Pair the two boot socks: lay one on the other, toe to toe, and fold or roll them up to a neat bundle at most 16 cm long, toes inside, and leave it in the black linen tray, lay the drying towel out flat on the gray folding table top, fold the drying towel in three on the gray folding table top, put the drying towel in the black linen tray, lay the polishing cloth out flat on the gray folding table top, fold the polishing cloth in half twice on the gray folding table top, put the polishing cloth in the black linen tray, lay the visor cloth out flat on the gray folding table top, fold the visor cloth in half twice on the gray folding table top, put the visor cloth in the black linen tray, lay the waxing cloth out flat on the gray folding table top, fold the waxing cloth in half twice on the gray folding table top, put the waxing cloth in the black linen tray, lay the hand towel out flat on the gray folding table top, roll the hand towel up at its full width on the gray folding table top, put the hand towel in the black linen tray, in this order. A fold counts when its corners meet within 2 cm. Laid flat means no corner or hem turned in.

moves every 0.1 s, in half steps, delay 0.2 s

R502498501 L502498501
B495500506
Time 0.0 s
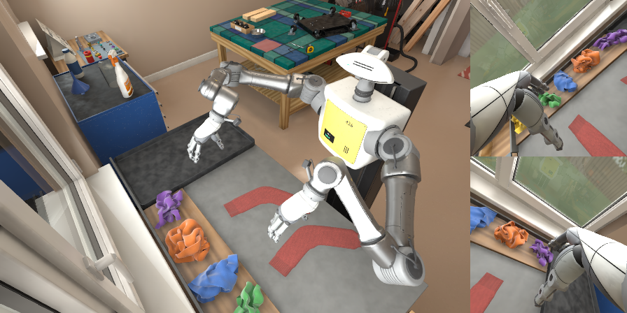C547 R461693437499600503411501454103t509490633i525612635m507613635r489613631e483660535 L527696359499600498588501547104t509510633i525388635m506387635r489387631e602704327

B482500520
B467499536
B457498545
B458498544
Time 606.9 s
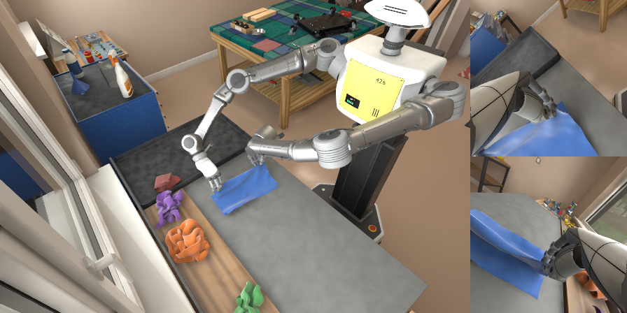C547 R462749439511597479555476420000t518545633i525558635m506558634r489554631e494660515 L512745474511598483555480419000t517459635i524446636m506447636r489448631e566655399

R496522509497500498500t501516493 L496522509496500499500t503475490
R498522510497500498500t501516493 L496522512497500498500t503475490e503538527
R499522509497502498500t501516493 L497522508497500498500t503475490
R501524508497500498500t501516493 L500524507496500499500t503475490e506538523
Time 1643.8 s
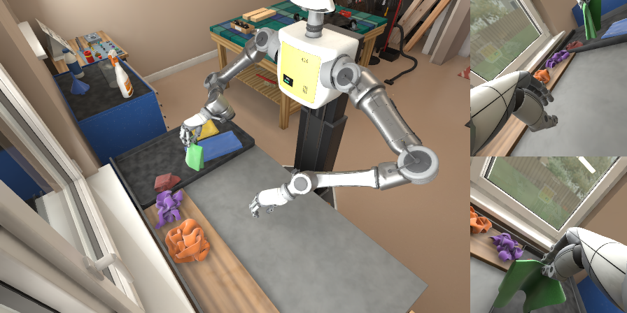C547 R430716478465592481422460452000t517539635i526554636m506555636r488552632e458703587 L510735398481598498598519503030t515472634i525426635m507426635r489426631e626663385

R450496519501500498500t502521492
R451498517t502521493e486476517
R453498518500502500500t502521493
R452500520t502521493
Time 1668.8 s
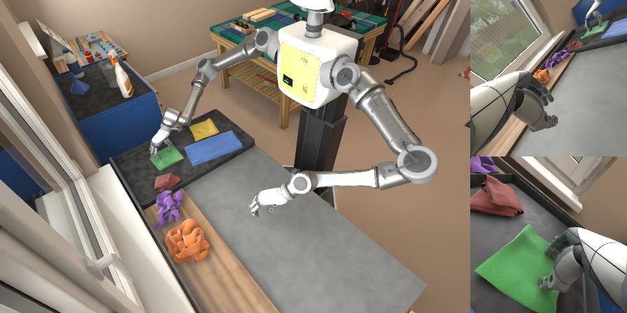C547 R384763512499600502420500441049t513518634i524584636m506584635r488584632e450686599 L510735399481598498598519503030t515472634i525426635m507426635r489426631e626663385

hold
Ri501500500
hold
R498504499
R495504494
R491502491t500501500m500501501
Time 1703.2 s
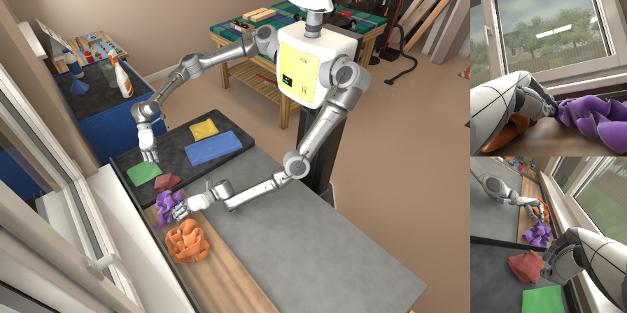C547 R389731473501600495511495401018t516533634i525568635m506568635r488569631e436663566 L419749408423560478537570561000t518454635i527443636m506447637r489448632e549714438

R524466512501518488500 L514422508497502480500t503477491e507514529
R523468509498518489500 L516426509497500480500t503477490e505496486
R523470506498518489500 L516430511498500479500t503477490e502480445
R524474504500518490500 L520434514499502477500t503477490e498468423
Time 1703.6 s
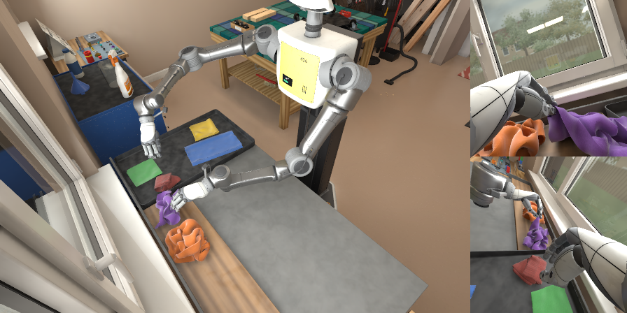C547 R394723476508600495497495400025t515530634i525572635m506571635r488572631e435658574 L421734410431570479548565559000t518454635i527443636m506447637r489448632e553720447

R524476504500520490500 L521434515500502476500t503477491e493456419
R524476504500520490500 L524432514500502476500t503477491
R525474503500518490500 L525432513500502476500t503477491e482460456
R526474501500518490500 L527432514500502476500t503478491
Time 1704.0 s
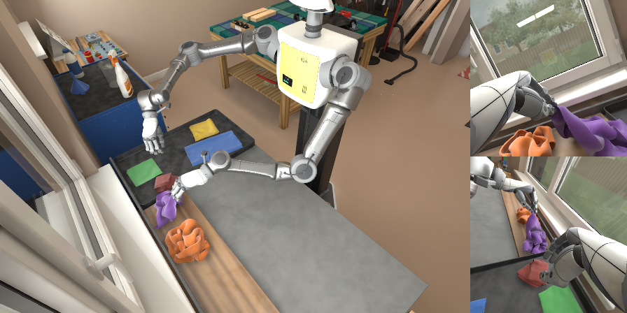C547 R399718477515599493483495402025t515530634i525572635m506571635r488572631e434654580 L425721413443580480558557558000t518454635i527443636m506447637r489448632e555715433

R527474500498518489500 L528432512499500477500t502478491
R527474500497518490500 L528434510501500478500t502478491i495514494
R529474501497518490500 L529436508504500481500t502478491e473462476
R529474501495518489500 L530436506504500481500t502478491
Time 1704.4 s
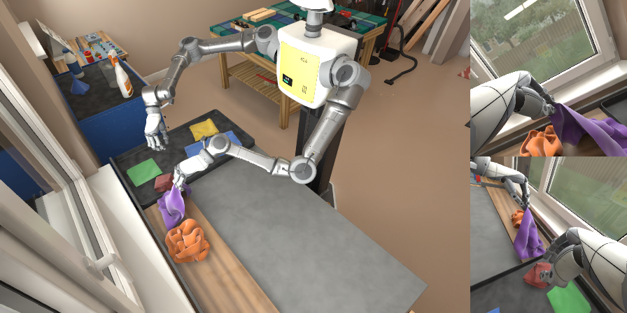C547 R404713477521597490469497405025t515530634i525572635m506571635r488572631e435650585 L430707416456588481567546557000t518453635i527443636m506447637r489448632e552708426

R528474498496518488500 L534436504503500482500t502478491
R528474498495516489500 L537436504504500483500t502478491
R531472495495516489500 L538438502504498483500t502478491
R533472494495516489500 L538438502504498481500t502478491e474454474
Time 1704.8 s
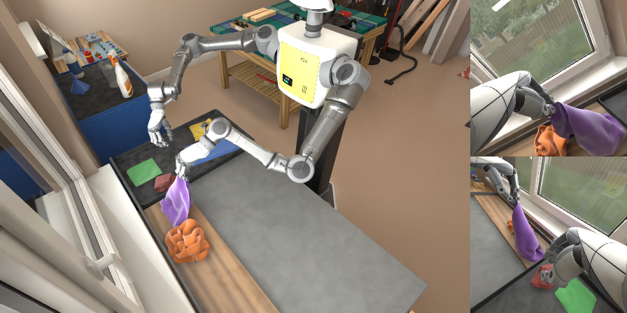C547 R410708477527595484457497410025t515530634i525572635m506571635r488572631e435648590 L437695418467593484573536558000t518453635i525443636m506447637r489448632e548702421

R532474493495516489500 L539440500504500481500t502478491
R535474493496518488500 L543440498503500482500t502478491e478452475
R536472494495518489500 L544442499504498483500t502479491
R538470495495518489500 L548444502504498483500t502479491
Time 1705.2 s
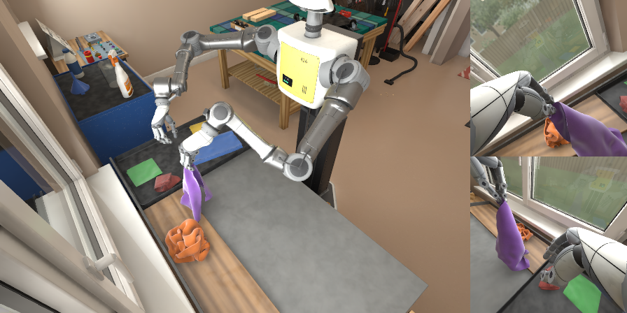C547 R416702475532592477446498416025t515530634i525572635m506571635r488572631e436647594 L445683419479597487577525558000t518453635i525442637m506447637r489448632e544694417

R539470496494518491500 L549448503506498485500t502479491
R542470495494520491500 L549448503506498487500t502479491
R545470495493522493500 L549450503508498489500t502479491e499452467
R548472495493524493500 L551452504508498489500t502479491e521414425
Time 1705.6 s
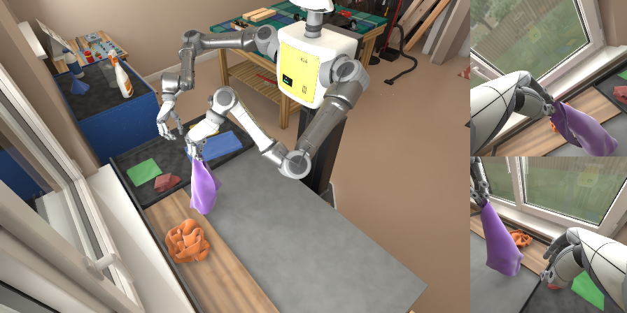C547 R424696474535589469434500425025t515530634i525572635m506571635r488572631e437647597 L455672421489599491579514559000t518452635i525442637m506447637r489448632e540687414

R551470494491522491500 L553456501508498489500t502479491e536396410
R543474494493518493500 L547464499507498490500t502479491e533412433
R531480497495514497500 L534472500506498492500t502479491e522438459
R516490499497508498500 L517484500t502479491
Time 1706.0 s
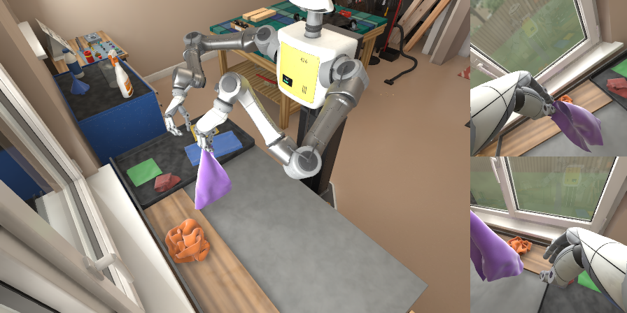C547 R433690472534585459423500437025t515530634i525572635m506571635r488572631e438651600 L465663422497600496580505560000t518452634i526442637m506447637r489448632e544673402

Lt502479491
Lt502479491
Lt502479491
Lt502479491
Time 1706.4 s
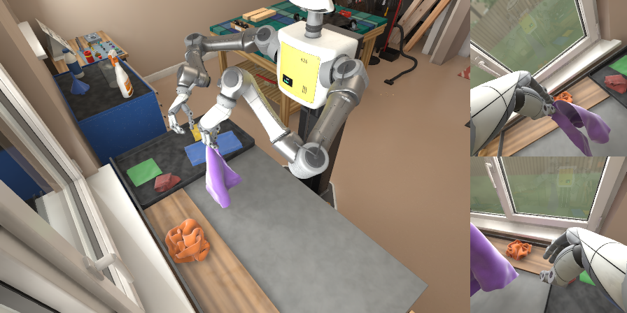C547 R435688472533583456420500441025t515530634i525572635m506571635r488572631e439653600 L468661422500600497580502560000t518452634i526442637m506447637r489448632e547665397

L504496501t502479491
R506498499 Lt502479491
R506498499 Lt502479491
Lt502479491
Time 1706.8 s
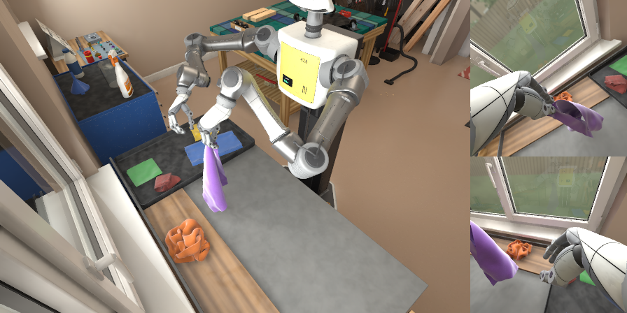C547 R436688472533583456420500440025t515530634i525572635m506571635r488572631e439653600 L468661422500600498580502560000t518452634i526442637m506447637r489448632e547665397

Lt502479491
Lt502479491
Lt502479491
Lt502479491
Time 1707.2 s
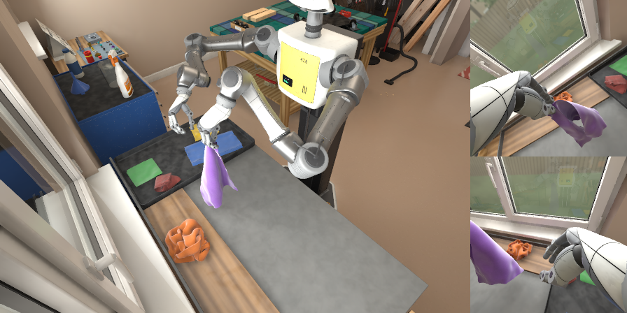C547 R436688472533583456420500440025t515530634i525572635m506571635r488572631e439653600 L468661422500600498580502560000t518452634i526442637m506447637r489448632e547665397

Lt502479491
Lt502479491
Lt502479491
Lt502479491
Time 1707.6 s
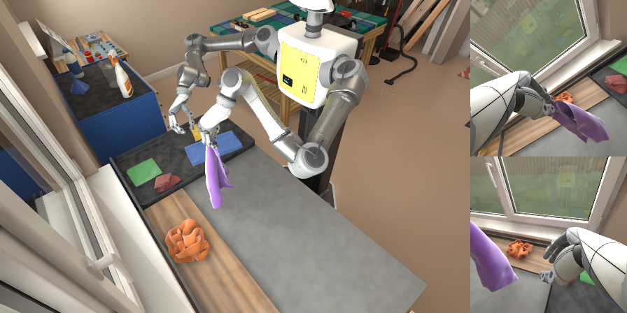C547 R436688472533583456420500440025t515530634i525572635m506571635r488572631e439653600 L468661422500600498580502560000t518452634i526442637m506447637r489448632e547665397

Lt502479491
Lt502479491
Lt502479491
Lt502479491
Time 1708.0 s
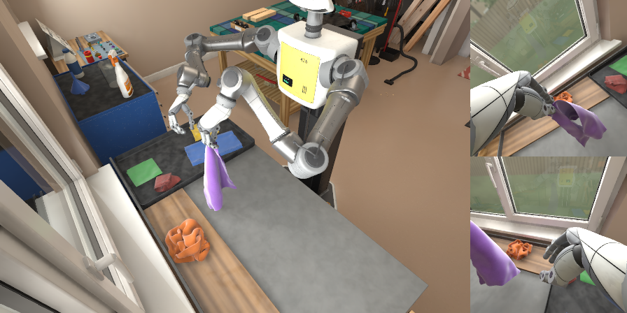C547 R436688472533583456420500440025t515530634i525572635m506571635r488572631e439653600 L468661422500600498580502560000t518452634i526442637m506447637r489448632e547665397

Lt502479491
Lt502479491
Lt502479491
Lt502479491
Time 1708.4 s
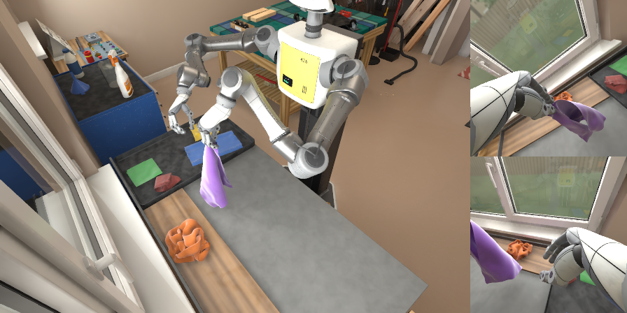C547 R436688472533583456420500440025t515530634i525572635m506571635r488572631e439653600 L468661422500600498580502560000t518452634i526442637m506447637r489448632e547665397

Lt502479491
Lt502479491
Lt502479491
Lt502479491
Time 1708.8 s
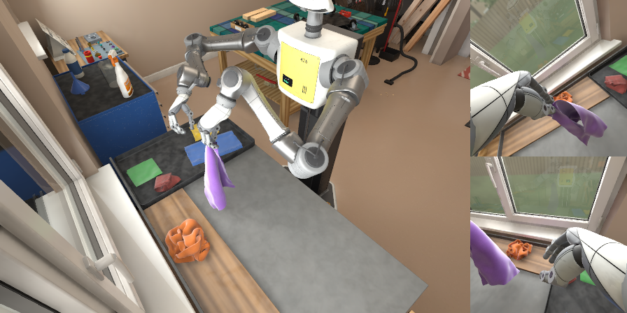C547 R436688472533583456420500440025t515530634i525572635m506571635r488572631e439653600 L468661422500600498580502560000t518452634i526442637m506447637r489448632e547665397

Lt502479491
Lt502479491
Lt502479491
Lt502479491
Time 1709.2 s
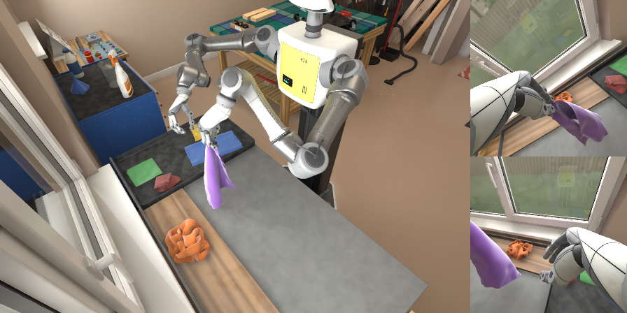C547 R436688472533583456420500440025t515530634i525572635m506571635r488572631e439653600 L468661422500600498580502560000t518452634i526442637m506447637r489448632e547665397

Lt502479491
Lt502479491
Lt502479491
Lt502479491
